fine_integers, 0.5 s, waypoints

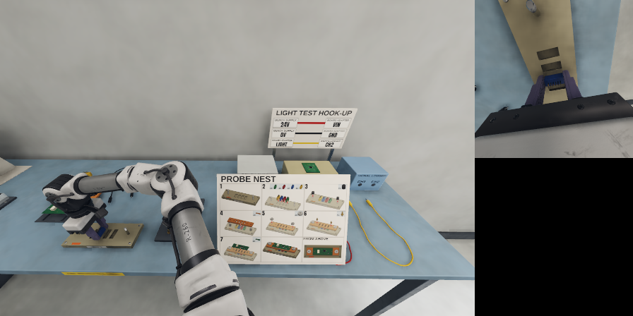R 603 516 33, 1 0 -100, -100 -1 -1, 35. Base. Camera 258 2 608, 82 2 -57, 2 -100 0
60306,51558,3300,-22292,22033,-96,3510,0,0,0

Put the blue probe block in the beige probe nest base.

60299,51561,2970,-22376,21959,-89,4610,7,-21,-1
